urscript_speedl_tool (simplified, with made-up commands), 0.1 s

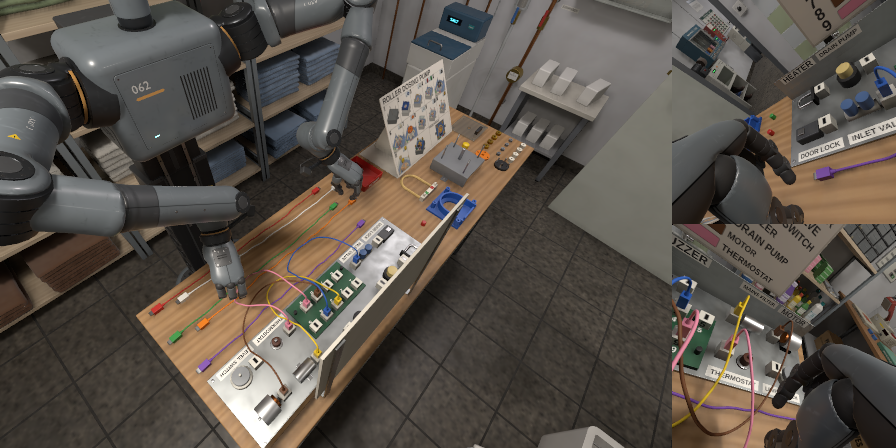R -188 735 349, -7 99 -8, 40 -5 -92, 10, tips 16 27 124, 25 65 125, 6 44 74, -13 40 67. L 90 735 681, 7 99 13, -96 3 27, 10, tips 17 -28 123, 25 -65 125, 6 -43 74, -13 -40 66. Base. Camera 858, 6 79 60, 100 -8 0

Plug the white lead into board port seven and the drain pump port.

right: speedl(in_tool([-0.179, -0.117, 0.046, -0.19, -0.52, -0.12]), a=5)
right: rq_move(228)
right: set_thumb([0.000, 0.000, 0.000])
right: set_index([0.000, 0.000, 0.000])
right: set_middle([0.000, 0.000, 0.000])
right: set_ring([0.000, 0.000, 0.000])
left: speedl(in_tool([-0.151, 0.097, 0.057, 0.21, -0.53, 0.03]), a=5)
left: rq_move(228)
left: set_thumb([0.000, 0.000, 0.000])
left: set_index([0.000, 0.000, 0.000])
left: set_middle([0.000, 0.000, 0.000])
left: set_ring([0.000, 0.000, 0.000])
set_base([0.000, 0.000, 0.00])
